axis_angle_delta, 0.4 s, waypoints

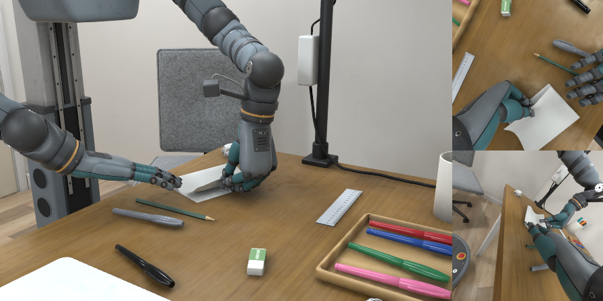R 290 -173 735, 8 18 -98, 42 88 20, 30, tips 55 104 74, 27 145 96, 4 154 102, -17 144 97, -40 123 85. L 397 -10 759, -67 19 -71, -63 36 69, 0, tips 15 -41 126, 23 -52 126, 4 -51 128, -13 -47 122, -27 -49 110. Camera 869 -703 1085, -54 79 -30, 83 56 -2

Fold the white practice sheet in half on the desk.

right position: -1.3 2.8 0.5; rotation: 0.56 -0.26 0.79 6.6; gripper: 3.0; thumb: 0.1 0.0 0.0; index: 0.0 0.1 -0.2; middle: 0.0 0.0 0.0; little: 0.0 0.0 0.0
left position: -0.1 0.1 -0.2; rotation: 0.17 0.99 -0.03 0.3; thumb: 0.1 -2.2 -0.7; index: -0.2 1.1 -0.4; middle: 0.0 0.8 -0.4; ring: 0.0 0.0 0.0; little: 0.0 0.0 0.0
